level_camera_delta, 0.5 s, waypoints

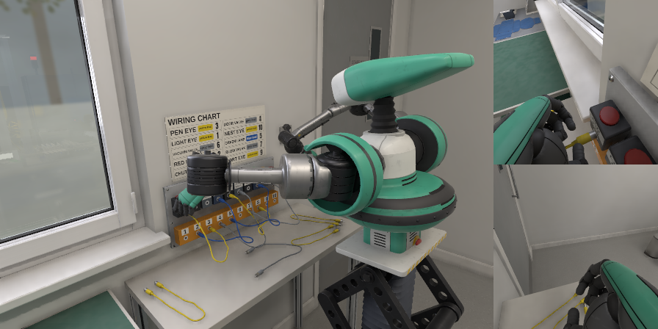R 237 384 1276, -6 85 53, 99 0 10, 10, tips 17 29 106, 17 65 108, 6 43 74, -10 40 66, -21 39 59. L -239 450 1030, -20 89 41, 74 -14 65, 10, tips 18 -29 106, 17 -65 108, 6 -43 74, -10 -40 66, -21 -40 59. Base. Camera 666, -1 27 96, 100 5 0

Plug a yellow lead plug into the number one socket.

R500500500500500500501t500500500i500500500m500500500r500500500l500500500 L447513397505488512499t500501500i500500500m500500499r500500500l500500500 B500500500
